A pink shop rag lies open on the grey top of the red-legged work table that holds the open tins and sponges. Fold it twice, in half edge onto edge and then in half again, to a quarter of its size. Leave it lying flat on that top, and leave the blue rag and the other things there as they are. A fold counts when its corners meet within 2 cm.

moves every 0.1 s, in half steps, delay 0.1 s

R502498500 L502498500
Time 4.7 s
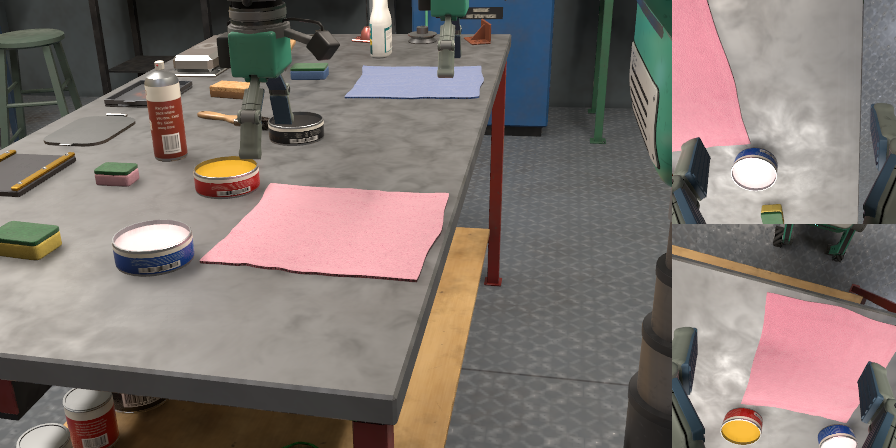C523 R540574577500600500478500402116e597485629 L475573491500600500478500402116e552487469

B505499496
B515496487
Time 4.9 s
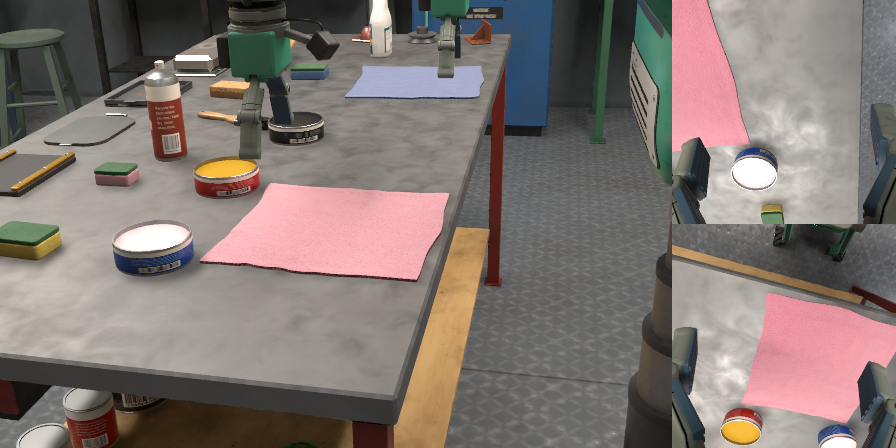C523 R540574577500600500478500402116e597485629 L475573491500600500478500402116e552487469

L500498502 B524493480
B524493480
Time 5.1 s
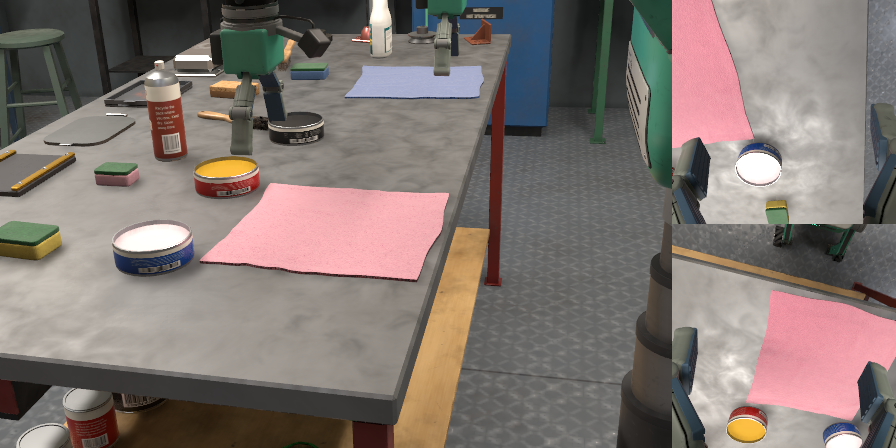C523 R538574580500600500476500403116e596485631 L471573496500600500476500403116e548487472

B513497489
hold
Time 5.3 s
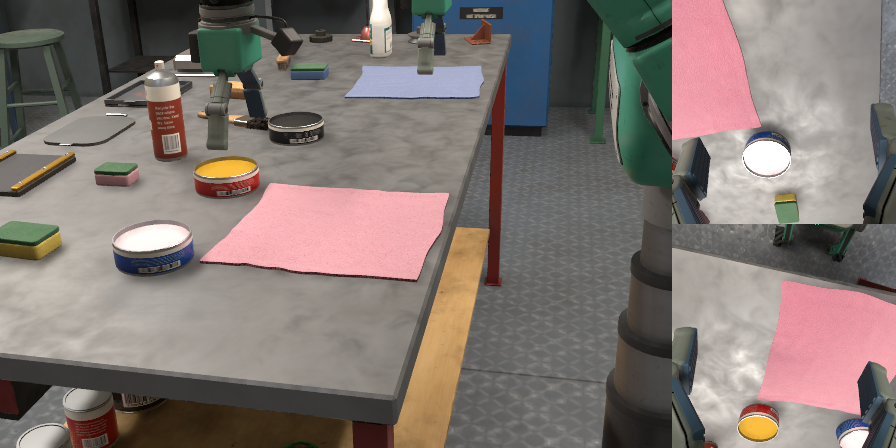C523 R534575585501600500474500404116e595485634 L465574502500600500473500404116e542488477

hold
hold
